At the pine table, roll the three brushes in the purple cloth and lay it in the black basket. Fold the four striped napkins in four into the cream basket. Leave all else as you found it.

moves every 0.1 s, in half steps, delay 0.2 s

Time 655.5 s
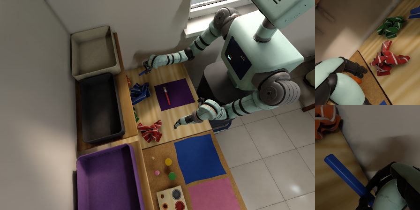C566 R466720420500600501438499579004t515526590i516549591m505537554e544697435 L522690304500600500597500524081t513510603i518411604m503410605e587704323

R539500454500470500500
R536500455498470499500
R536498455499468497500
R536498455501468498500
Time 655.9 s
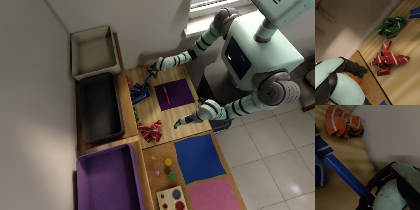C566 R475721410499600501422499562004t515526590i516549591m505537554e549701438 L522690304500600500597500524081t513510603i518411604m503410605e586704323

R536498455500470500500
R538498456498470499500e509502516
R538498456498468499500e506500519
R538498456500468500500e504500512
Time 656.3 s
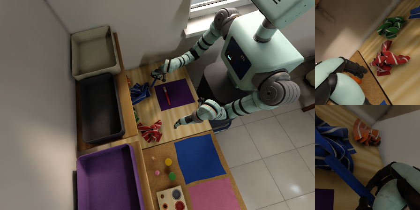C566 R483721400500600501409499541004t515526590i516549591m505537554e553702439 L522690304500600500597500524081t513510603i518411604m503410605e586704323

R538500456500470500500e503500510
R536500457498470499500e501500509
R536498457499470497500e499498508
R538498456499470497500e496498507
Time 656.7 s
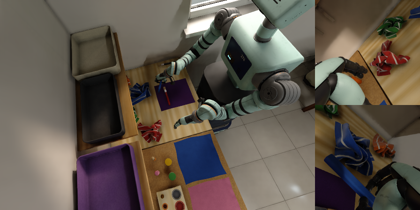C566 R491721390499600501402499519004t515526590i516549591m505537554e555702443 L522690304500600500597500524081t513510603i518411604m503410605e587704323

R536508457498468499500e494496513
R532524462500468500500e493494521
R531534464500468500500
R531536464498468499500
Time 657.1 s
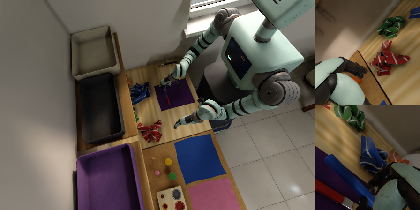C566 R499723380500600500400500494004t514526590i516549591m505537554e554702445 L522690304500600500597500524081t513510603i518411604m503410605e587704323

R524526472498474499500
R511510487
R503500499
R502498501t501504499
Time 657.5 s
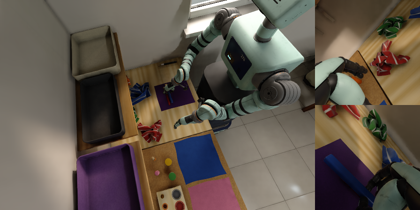C566 R504730374499600501403500474004t514526590i516549591m505537554e553701448 L522690304500600500597500524081t513510603i518411604m503410605e587704323

hold
R500500500
R500504500
R502506501500502500500
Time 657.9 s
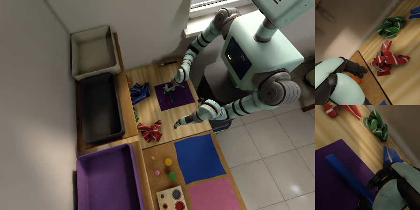C566 R504731374500600500403500474004t515526590i516549591m505537554e553700448 L522690304500600500597500524081t513510603i518411604m503410605e587704323

R502508501
R501508498500502500500
R500506500
R502504501500502500500
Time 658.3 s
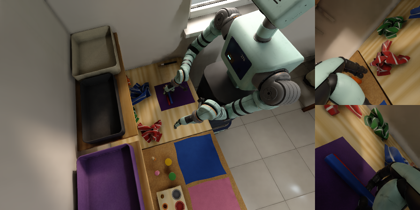C566 R504733374500600500403500475004t515526590i516549591m505537554e553701448 L522690304500600500597500524081t513510603i518411604m503410605e587704323

hold
hold
hold
Rt501502499i500498499
Rt500501500i500499500
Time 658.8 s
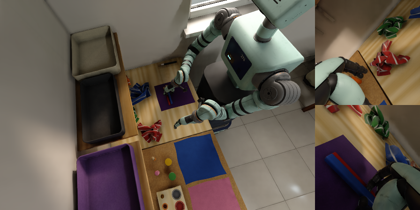C566 R504734374500600500403500476004t515526590i516549591m505537554e553701448 L522690304500600500597500524081t513510603i518411604m503410605e587704323

Rt500499500i500501500
Rt500498500i500502500
Rt500497500i500503499
Rt500496501i500503500
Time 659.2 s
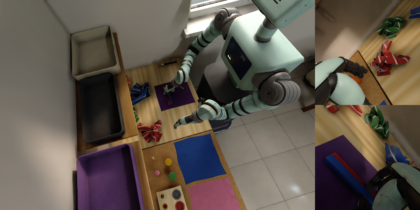C566 R504734374500600500403500476005t515525591i515550592m505537554e553701448 L522690304500600500597500524081t513510603i518411604m503410605e587704323

Rt499494501i499508500m500499503
Rt499497499m500500505
Rt499498499m500499506
Rm500500505
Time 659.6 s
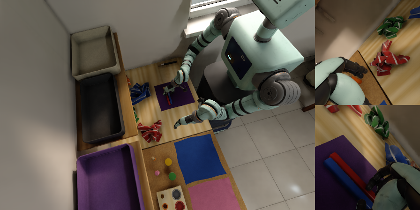C566 R504734374500600500403500476013t515520591i515555592m505537556e553701448 L522690304500600500597500524081t513510603i518411604m503410605e587704323

hold
Rm500500502
hold
Rm500500501
hold
R502490501
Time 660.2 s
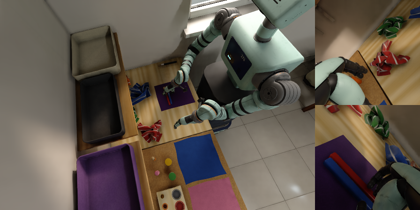C566 R504734374500600500403500476015t514519590i514559591m505536562e553701448 L522690304500600500597500524081t513510603i518411604m503410605e587704323

R502476501
R503466499
R502464501e493498496
R501468509500506500500
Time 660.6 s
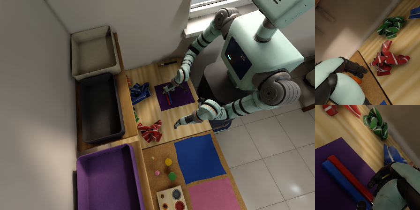C566 R504731374500600500403500476015t514519590i514559591m505536562e553701448 L522690304500600500597500524081t513510603i518411604m503410605e587704323

R501472522500514500500
R502474530500520500500
R501474534499524502500
R501474534502524501500
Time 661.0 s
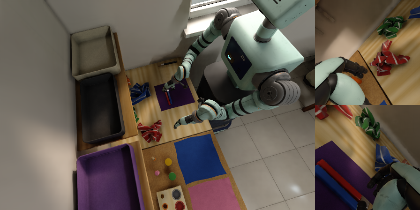C566 R504724377500600500401500483015t514519590i514559591m505536562e554702447 L522690304500600500597500524081t513510603i518411604m503410605e587704323

R502476532502522501500
R501482534502524501500
R502490543502528501500
R504496546500532500500e527510494
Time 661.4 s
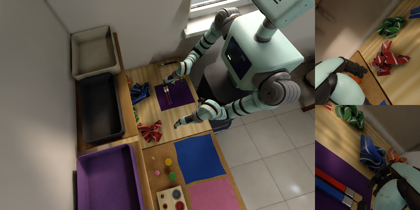C566 R504720384500600500400500501015t514519590i514559591m505536562e560704445 L522690304500600500597500524081t513510603i518411604m503410605e587704323

R504498546500532500500e525508494
R504498546502532501500e529508491
R504496546502532501500e528508486
R505498546502532501500e526508486
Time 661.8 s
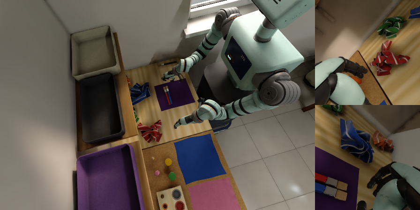C566 R504719394500600499403500524015t514519590i514559591m505536562e566706443 L522690304500600500597500524081t513510603i518411604m503410605e587704323

R505498546502532501500
R504498546502532501500
R504498546502532501500
R504498546502532501500
